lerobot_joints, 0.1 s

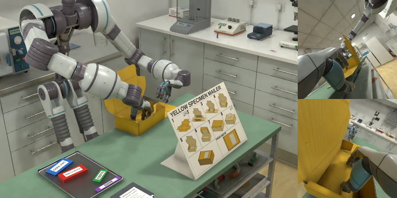R joints 108 32 -123 90 -39 44 111, 616 -26 905, -18 1 -98, -13 99 3, 70, tips 22 13 153, 30 103 155, 6 103 154. L joints 11 40 -1 97 129 -72 -90, 517 261 898, 18 -77 -62, -14 60 -79, 65, tips 21 -15 153, 30 -101 155, 6 -101 154. Torso joints 529. Base. Camera 1962 -1328 1905, -63 65 -42, 72 69 -2
{"right_j1.pos": 108.3, "right_j2.pos": 31.7, "right_j3.pos": -122.8, "right_j4.pos": 90.2, "right_j5.pos": -38.6, "right_j6.pos": 43.5, "right_j7.pos": 111.0, "right_grip.pos": 59, "right_thumb_x.pos": 21.7, "right_thumb_y.pos": 13.0, "right_thumb_z.pos": 153.3, "right_index_x.pos": 29.7, "right_index_y.pos": 102.9, "right_index_z.pos": 154.6, "right_middle_x.pos": 5.9, "right_middle_y.pos": 103.4, "right_middle_z.pos": 154.4, "left_j1.pos": 10.6, "left_j2.pos": 40.0, "left_j3.pos": -0.6, "left_j4.pos": 96.7, "left_j5.pos": 128.6, "left_j6.pos": -71.9, "left_j7.pos": -89.9, "left_grip.pos": 55, "left_thumb_x.pos": 21.4, "left_thumb_y.pos": -15.2, "left_thumb_z.pos": 153.2, "left_index_x.pos": 29.8, "left_index_y.pos": -100.9, "left_index_z.pos": 154.5, "left_middle_x.pos": 5.6, "left_middle_y.pos": -101.2, "left_middle_z.pos": 154.4, "t1.pos": 529.2, "forward.pos": 0.0, "left.pos": 0.0, "turn_left.pos": 0.0}

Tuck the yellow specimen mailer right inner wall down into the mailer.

{"right_j1.pos": 108.3, "right_j2.pos": 31.0, "right_j3.pos": -123.4, "right_j4.pos": 89.7, "right_j5.pos": -38.8, "right_j6.pos": 43.6, "right_j7.pos": 111.7, "right_grip.pos": 61, "right_thumb_x.pos": 21.7, "right_thumb_y.pos": 13.0, "right_thumb_z.pos": 154.1, "right_index_x.pos": 29.7, "right_index_y.pos": 103.1, "right_index_z.pos": 154.6, "right_middle_x.pos": 4.8, "right_middle_y.pos": 109.9, "right_middle_z.pos": 155.8, "left_j1.pos": 11.1, "left_j2.pos": 39.4, "left_j3.pos": -1.3, "left_j4.pos": 97.2, "left_j5.pos": 127.9, "left_j6.pos": -71.0, "left_j7.pos": -89.3, "left_grip.pos": 55, "left_thumb_x.pos": 21.4, "left_thumb_y.pos": -15.0, "left_thumb_z.pos": 153.2, "left_index_x.pos": 29.8, "left_index_y.pos": -100.7, "left_index_z.pos": 154.5, "left_middle_x.pos": 5.6, "left_middle_y.pos": -100.8, "left_middle_z.pos": 154.4, "t1.pos": 528.7, "forward.pos": 0.1, "left.pos": 0.1, "turn_left.pos": 0.0}
